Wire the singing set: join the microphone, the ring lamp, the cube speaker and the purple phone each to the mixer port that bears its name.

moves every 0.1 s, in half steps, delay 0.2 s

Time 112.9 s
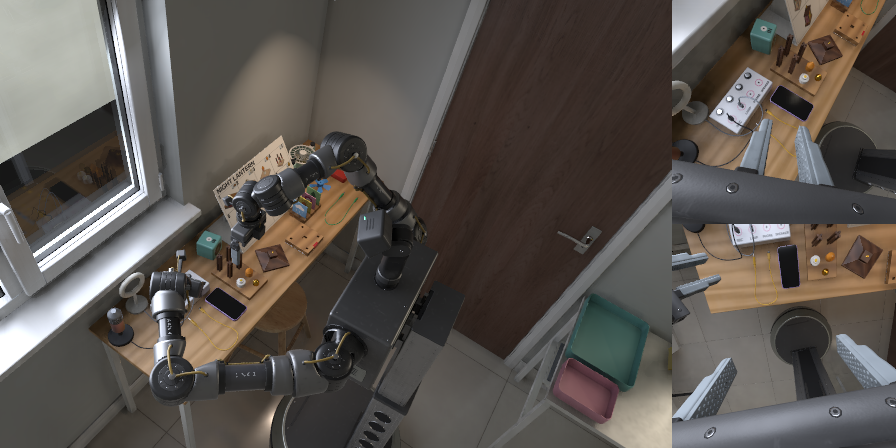C549 R485814486500600500546500589110e544738518 L446852477514581558597499477027e453804378

hold
hold
hold
R502496500
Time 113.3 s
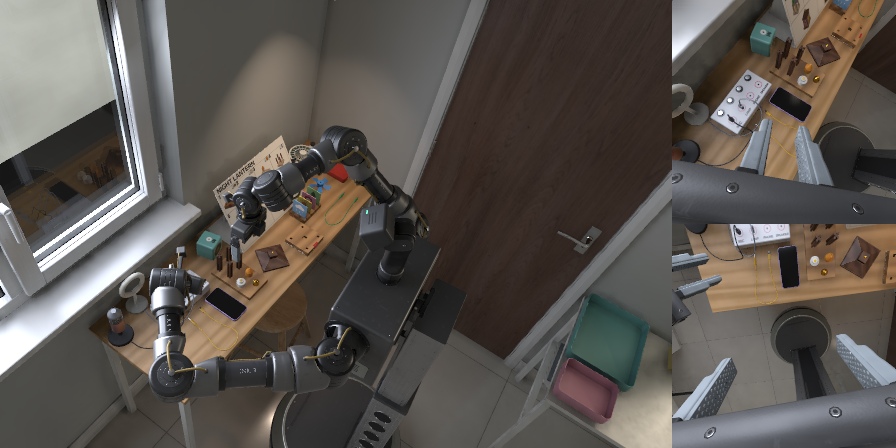C549 R485813486500600500546500589110e543735519 L447850477514581557597499477027e453802378

hold
hold
R500502502498502500500
R497506505496506501500
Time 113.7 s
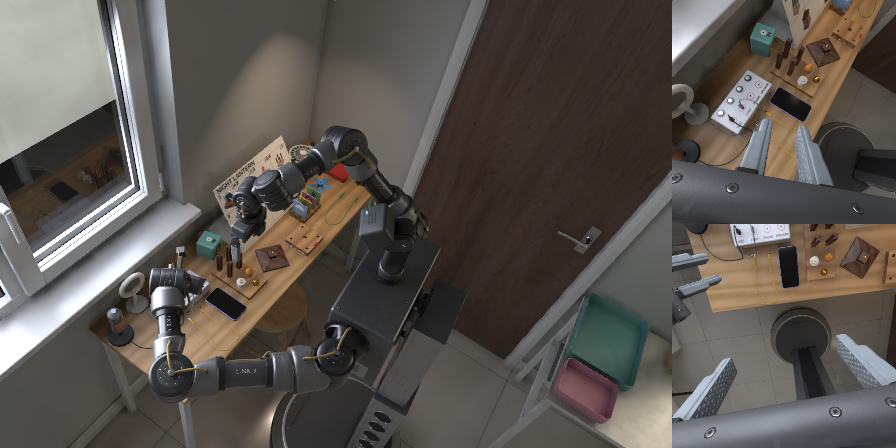C549 R485812486500600500546500589110e544735519 L447850477514581558597499477027e453802378

R494510509493512503500
R491514512489518502500
R488518518485524503500
R485524523483530504500
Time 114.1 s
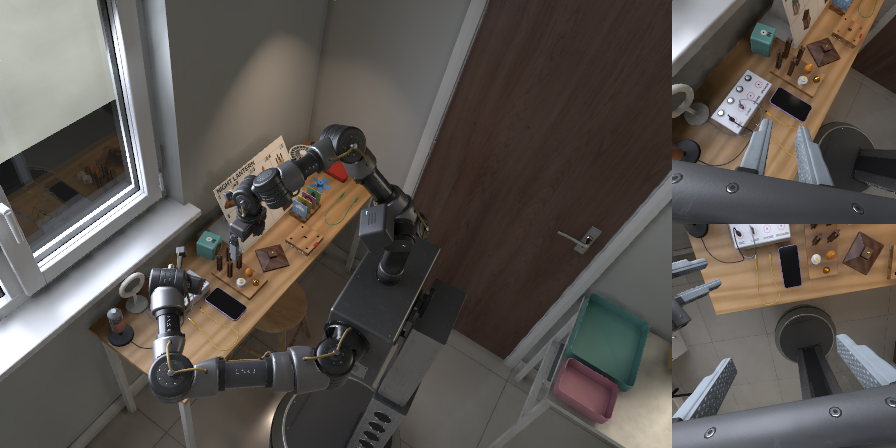C549 R484814488499600496553504585110e542737524 L447850477514581558597499477027e453802378

R481530531479538504500e483544590
R480534537475544503500
R476540544473552502500e488570612
R476546552471560502500
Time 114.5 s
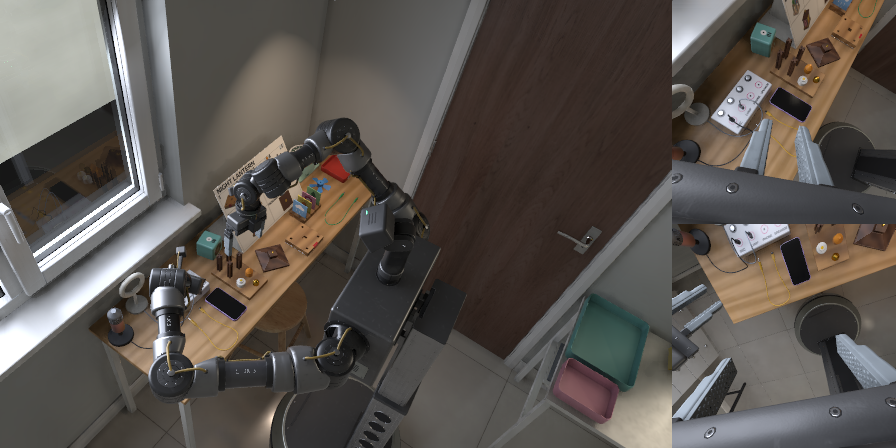C549 R481820493494598483572516568110e539745540 L447850477514580558597499477027e453801378

R478550563467568499500e504598622
R478556575464576498500
R481564590464582496500e530622627
R487572606464588494500e545630622
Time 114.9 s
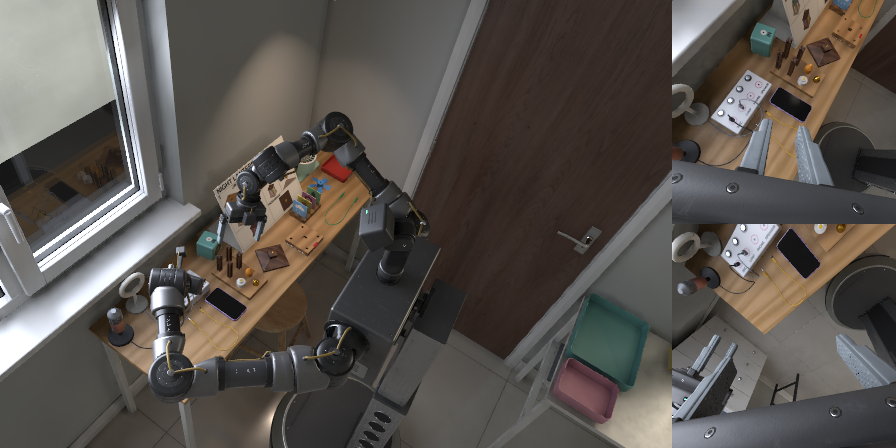C549 R476830505482593467593526525110e540763564 L447850477514581558597499477027e453802378

R497580620463594492500e563636614
R508588635463602490500e583638606
R521592648466608488500e599634593
R541598660468610489500e618626581
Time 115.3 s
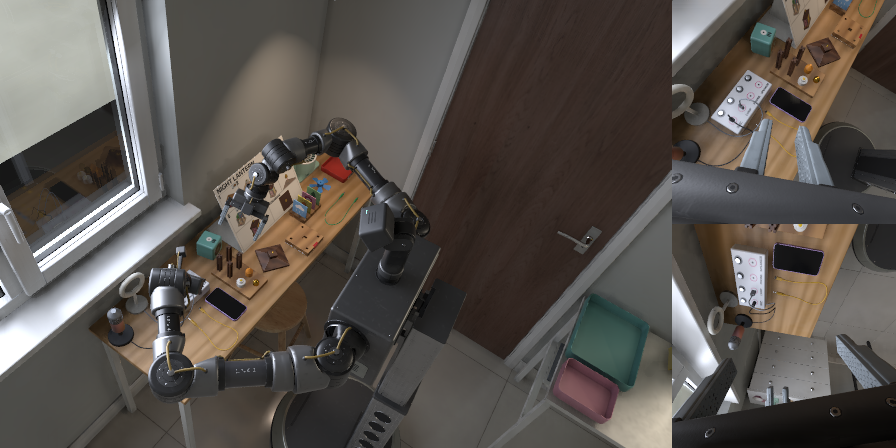C549 R474845528463585462589519458110e552789587 L447850477514581558597499477027e453802378

R563602673470612487500e633616568
R586600680474614488500e646600554
R608596683479616491500e653580539
R629586679487612495500e656562526
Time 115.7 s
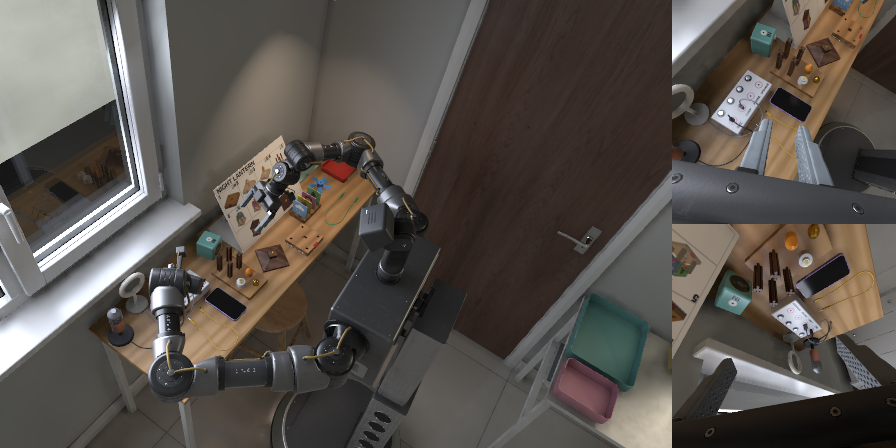C549 R486865562447582480534499406110e577812601 L447850477514581558597499477027e453801378

R646570675493608496500e654540515
R660554668498604498500e649520503
R669534655504598501500
R672514642511590504500e630482487
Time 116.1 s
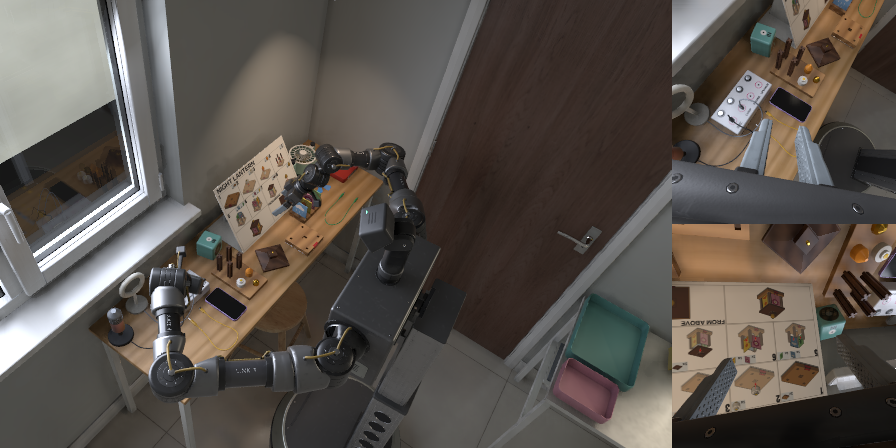C549 R514880597447584515460492409110e608822605 L447850477514581557597499477027e453802378

R668496624517580506500
R655482605519570506500
R641470588522560505500e579458484
R626466568520548504500
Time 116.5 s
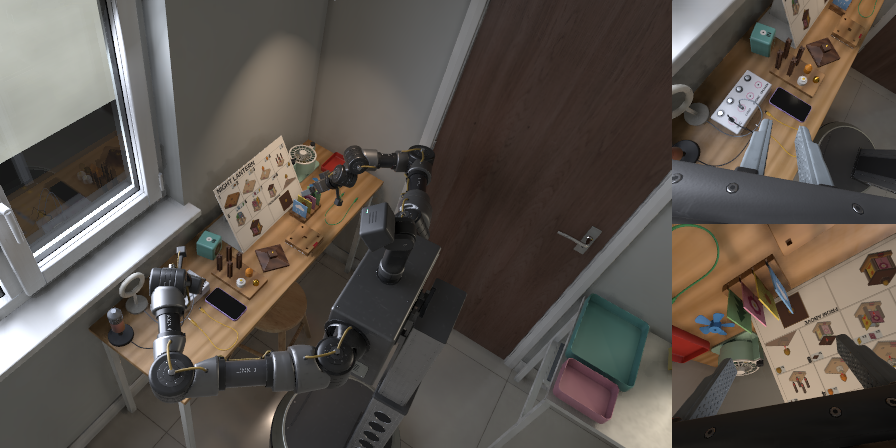C549 R547880622463579549417496444110e632815602 L447850477514581558597499477027e453801378

R609464554520538502500
R591464542518530502500
R573468532516524501500
R556472524512518501500 L498500500
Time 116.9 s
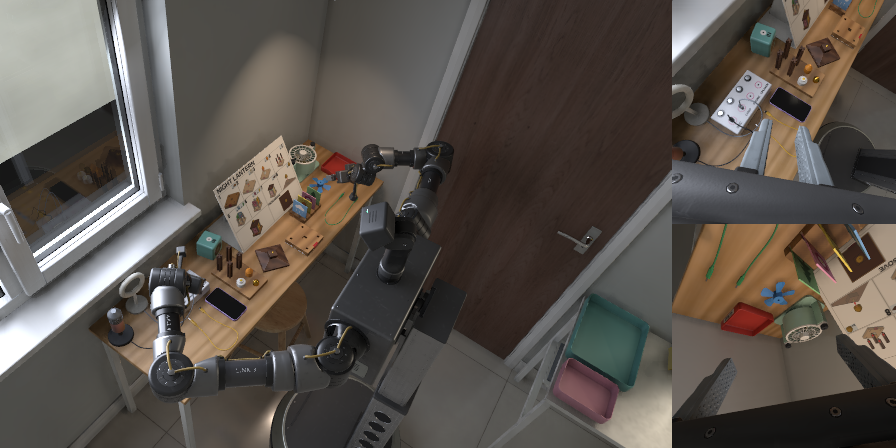C549 R569873634478570568405499469110e644806598 L447850477514581558597499477027e453801378

R539478519510512502500
R526484512506508501500
R513492505
hold
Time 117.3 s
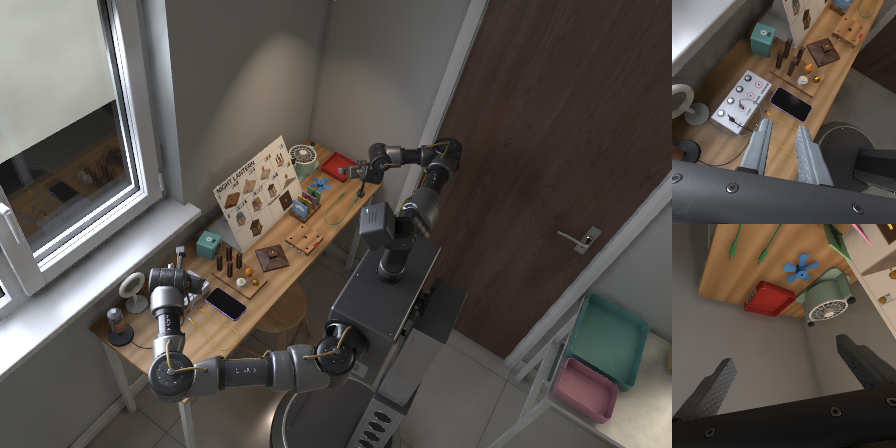C549 R578868638483564575402500479110e648801597 L447850477514581558597499477027e453801378

hold
R507518508500508498488
R513538515502516498475
R519564525502526500500
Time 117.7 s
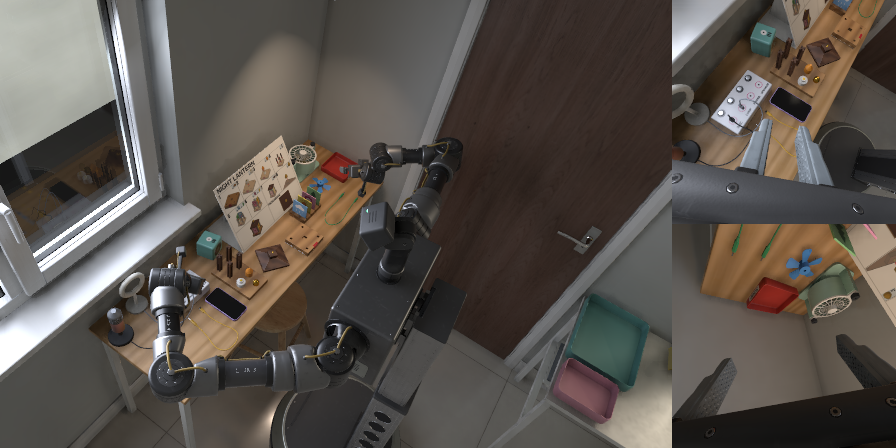C549 R580870639487564575402500482110e647801597 L447850477514581558597499477027e453801378

R526578530502532500470
R528586533502536498500
R528586531502536498486
R528586531502536498500
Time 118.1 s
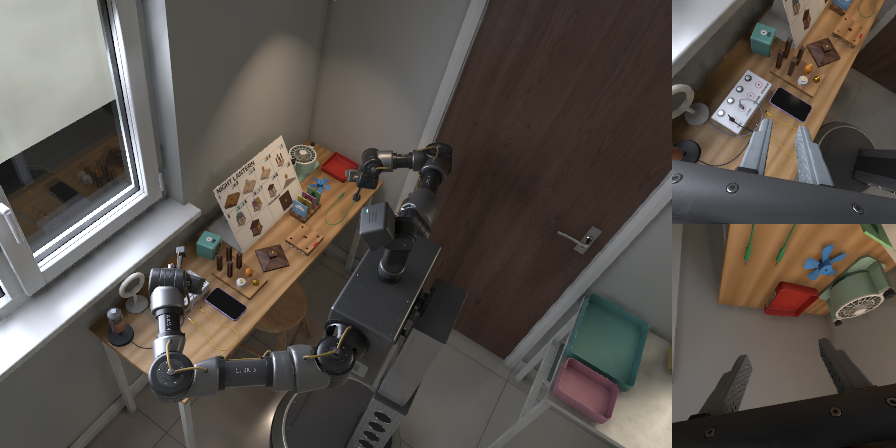C549 R584883644501563577400500501073e639813600 L447850477514581558597499477027e453801378

R529584529502534498488
R526584530502534500500
R524586530502534500488
R522586531502532500500
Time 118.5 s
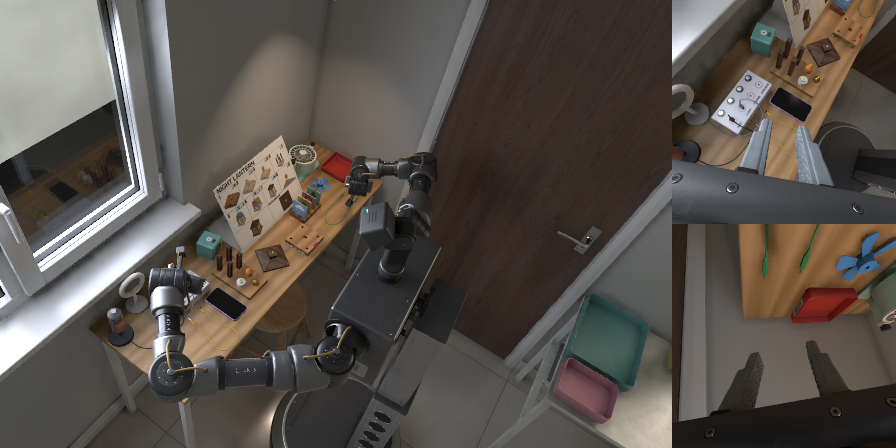C549 R589900650519562576403501524048e631826600 L447850477514581558597499477027e453801378

R518584532502530498500
R516578532502528498500
R512568529502524500500
R509554523500518500500
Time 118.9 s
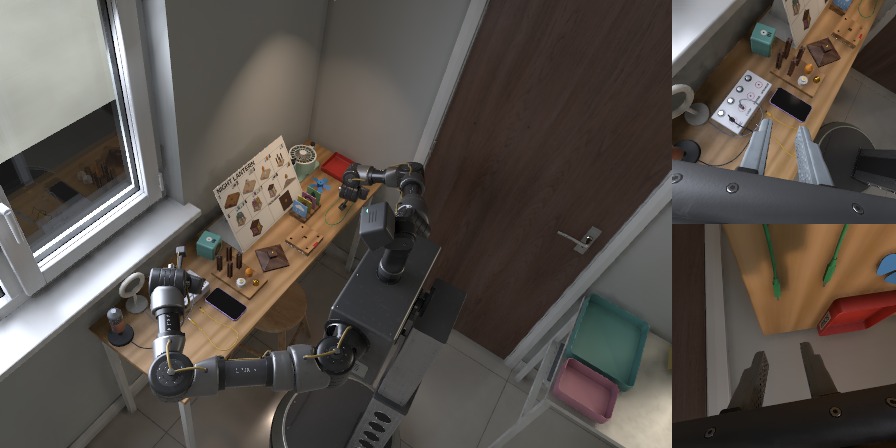C549 R593917657536561571410501544036e622838599 L447850477514581558597499477027e453801378

R506538518500514500500
R502522511
hold
hold
